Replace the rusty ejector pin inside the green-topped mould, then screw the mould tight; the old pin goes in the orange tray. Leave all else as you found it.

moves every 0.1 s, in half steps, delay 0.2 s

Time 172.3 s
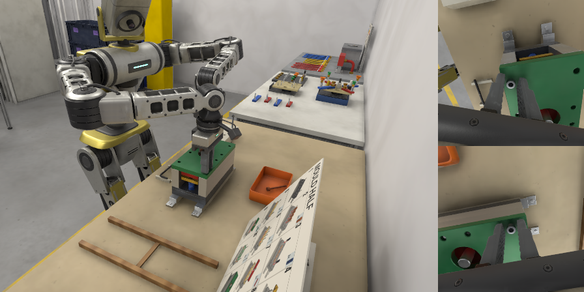C529 R497616420500600499472499404020e429564397 L494617470500600500575500434020e515551538

R500500500500378500500 L500498500500378500500
R500500500500380500500e500494500 L500500500500380500500e495480499
R500500500500380500500 L500500500500380500500
R500498500500380500500 L500500500500380500500
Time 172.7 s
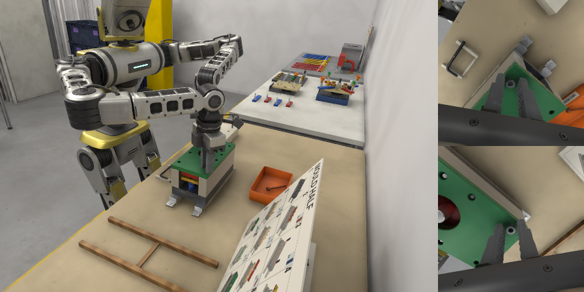C529 R497616420501600500558500418020e428564397 L494617470500600500599500517020e514548538

R498500501501378502500 L500500500500378500500
R500500500500378500500 L500500500500378500500
R500500500500380500500 L500500500500380500500
R500500500500380500500 L500500500500380500500e490476494
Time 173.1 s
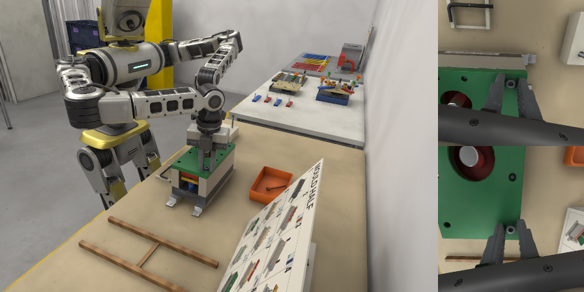C529 R497616420500600501600500494020e428564397 L494617470500600500548500588020e513544538

R500500500500380500500 L500500500500380500500
R500500500500378500500 L500498500500380500500
R500500500500378500500 L500500500500380500500
R500500500500388500480 L500500500500388500480
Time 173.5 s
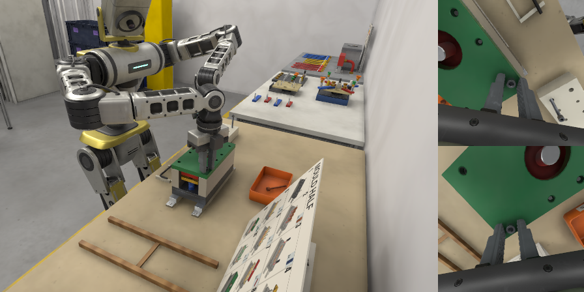C529 R497616420500600501567499574020e429564397 L494617470500600500462500592020e511540537

R500500500498430501500 L500500500500428500500
R500500500498474501500e502494499
L500498500500496500500
hold
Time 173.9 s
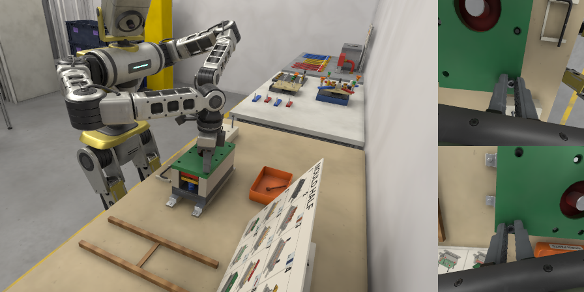C529 R497616420499600500509500600012e429565397 L494617470500600500414500550012e509536536

hold
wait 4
R500500500500550500500 L500496500500550500500
R500500500500598500500 L500496500500600500500
R500500500500618500500 L500496500500618500500
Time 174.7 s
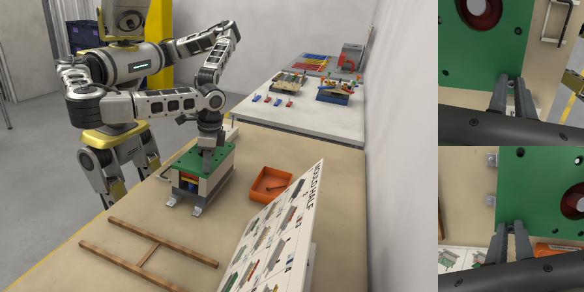C529 R497616420499600500508500600012e429564397 L494617470500600500414500550012e509536536

R500500500499620498500 L500496500500620500500
R500500500499622498500 L500496500500620500500
R500500500500622500500e499496498 L500496500500620500500
R500500500502620499500 L500496500500620500500
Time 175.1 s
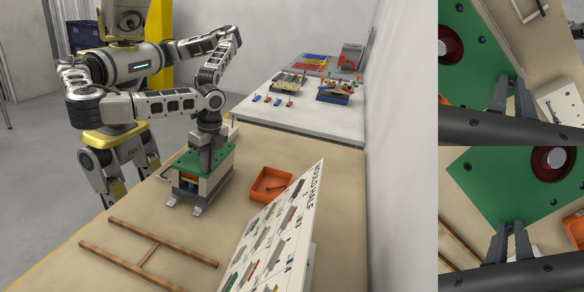C529 R497616420500600500577500564012e429564397 L494617470500600500476500597012e512541537

R500500500500620500500 L500496500500622500500e504510502
R500500500500620500500 L500496500500622500500
R500500500500622500500 L500496500500620500500
R502500499499622498500 L500496500500620500500
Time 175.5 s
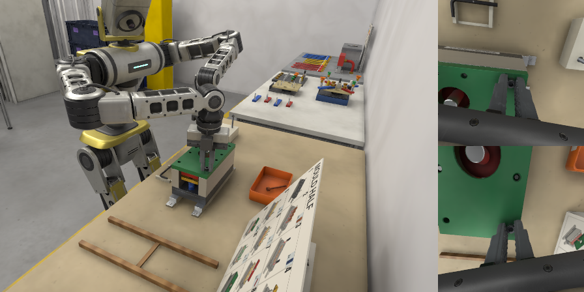C529 R497616420500600501598500479012e428564397 L494617470500600500561500579012e513545538

R502500499499620498500 L500496500500620500500
R502500499500620500500e502494499 L500496500500622500500
R502500499500622500500 L500496500500622500500
R502500499499622498500 L500496500500620500500
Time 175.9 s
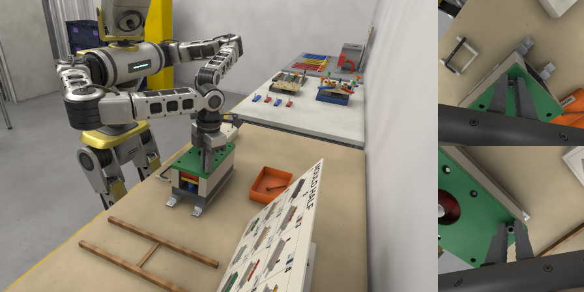C529 R497616420500600500545500411012e428565397 L494617470500600500600500502012e514548538

R502500499499620498500 L500496500500620500500
R502500499500620500500 L500496500500620500500e501504502
R502500499500622500500 L500496500500622500500
R502500499500622500500 L500496500500622500500
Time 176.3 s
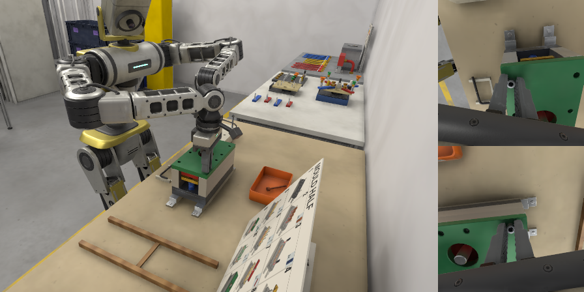C529 R497616420500600500459500409012e428564397 L494617470500600500564500423012e515552538

R502500499500620500500 L500496500500620500500
R502500499498620501500e502494499 L500496500500620500500
R502500499498622501500 L500496500500622500500
R500500500500622500500 L500496500500622500500
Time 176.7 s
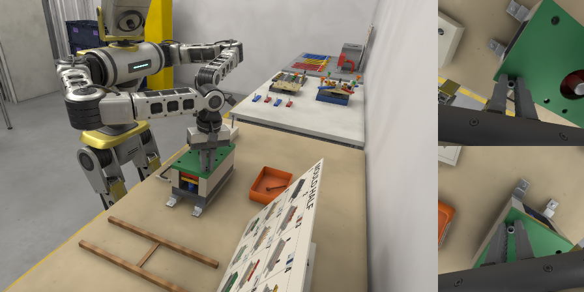C529 R497617420500600500403500476012e429565397 L494617470500600500480500402012e515554538

R500500500500612500514 L500496500500612500515
R500500500500570500508 L500496500500570500508
R500500500500526500500 L501498502500526500500
hold
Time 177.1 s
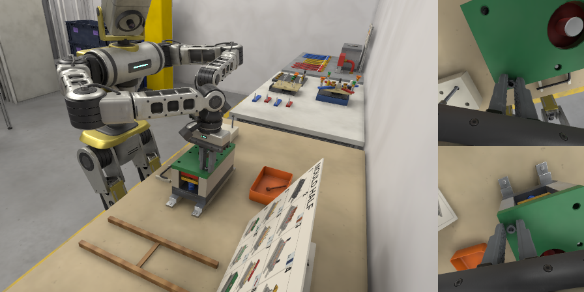C529 R497617420499600500419499559026e429564397 L494617470500600500412500452024e515556539

R500500500500492500500 L498502501501492502500
R500500500500450500500 L498502501501450502500e498492497
R500500500500406500500 L500500500500406500500
R500500500500384500500 L500500500500384500500
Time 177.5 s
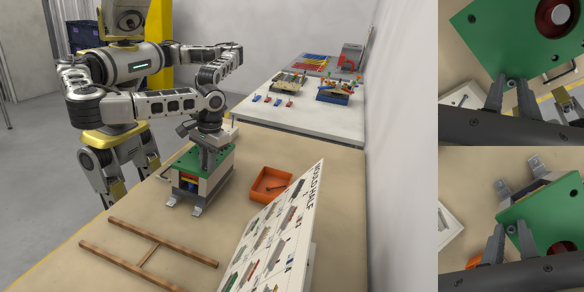C529 R497617420499600500425499566020e429564397 L494616470500600500408500461020e516556539

R500500500500378500500 L500500500500380500500
R500500500499378498500 L500500500500380500500e497486499
R500500500499380498500 L500500500500380500500
R500498500500380500500e502494499 L500500500500378500500
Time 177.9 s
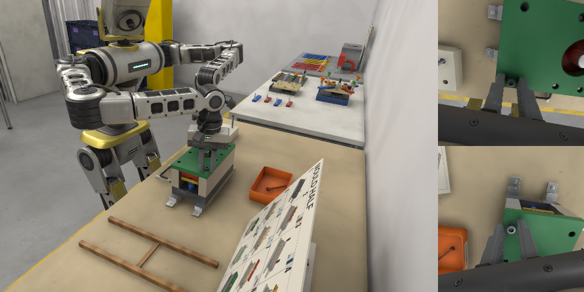C529 R497617420499600500400499494020e429564397 L494616470500600500462500407020e515554539

R502498499500378500500 L500500500500378500500
R502500499500378500500 L500500500500380500500
R500502500500380500500 L500500500500380500500
R500500500500380500500 L500500500500380500500e496486498
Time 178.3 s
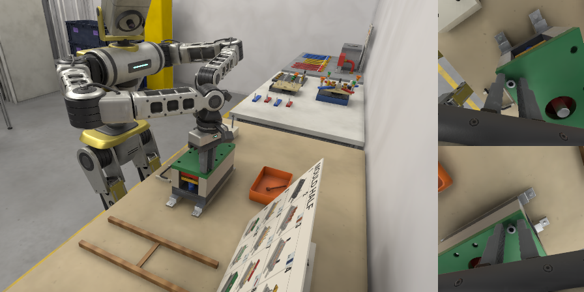C529 R497616420500600500442500418020e429564397 L494616470500600500549500413020e515551538

R500500500500380500500 L500500500500380500500
R500498500500380500500 L499498498500380500500
R500500500500378500500 L500500500500380500500
R500500500500378500500 L500500500500380500500e495480499
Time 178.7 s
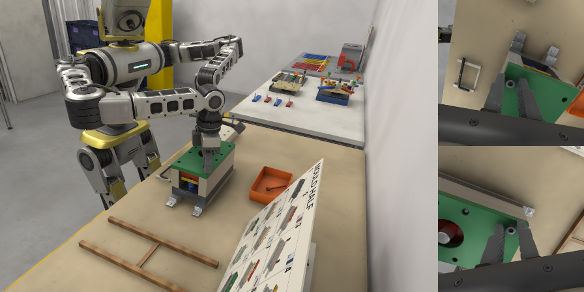C529 R497617420500600500527500404020e429564397 L494616470500600500599500483020e514549538

R500500500500380500500 L500500500500378500500
R498500501500380500500 L500500500500378500500
R498500501500380500500e499496498 L500500500500380500500
R500500500500380500500 L500500500500380500500
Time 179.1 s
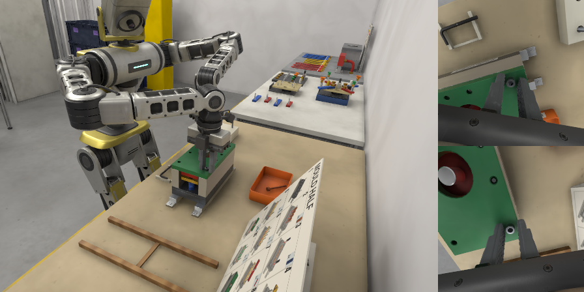C529 R497616420500600500592500461020e429564397 L494616470500600500575500566020e513545538

R500500500500378500500 L500498500500380500500
R500500500500378500500 L500498500500380500500e491476496
R500500500500380500500 L498500501500380500500
R500500500500380500500 L500500500500380500500
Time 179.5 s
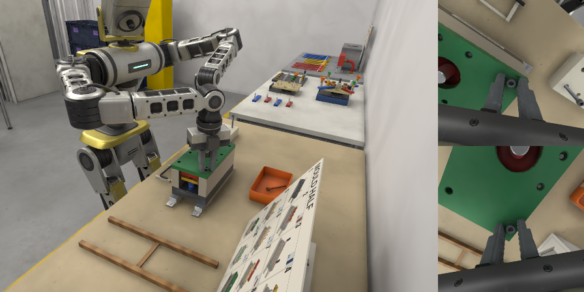C529 R497617420500600501588500548020e429564397 L494616470500600500495500600020e512542537

R500500500500386500480 L500500500500388500480
R500500500500428500500 L500500500500428500500
R500500500 L500500500
L500500500500496500500
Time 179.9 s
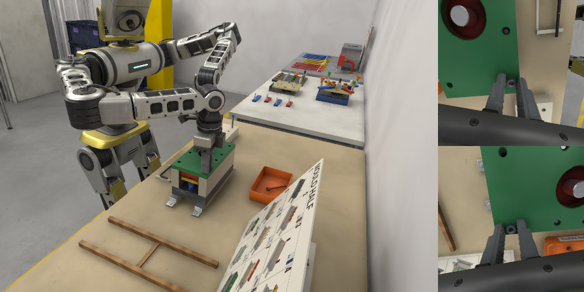C529 R497617420500600501519499598018e429564397 L494616470500600500421500561012e510537536

R500500500500500500500
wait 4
L500502500
hold
hold
R500500500500550500500 L500502500500550500500
R500500500500600500500 L500502500500600500500
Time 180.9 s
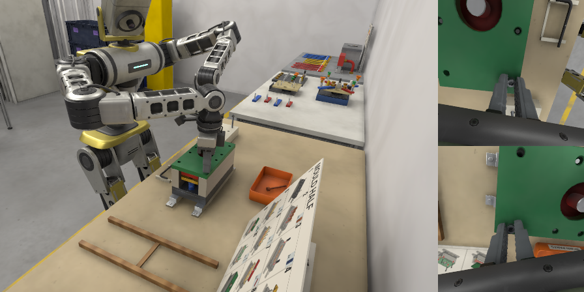C529 R497616420500600501508499600012e429564397 L494616470500600500414500551012e510536536

R500500500500618500500e499494498 L500502500500620500500
R500500500500620500500 L500502500500622500500
R500500500500620500500 L500502500500622500500
R500500500500620500500 L500502500500620500500
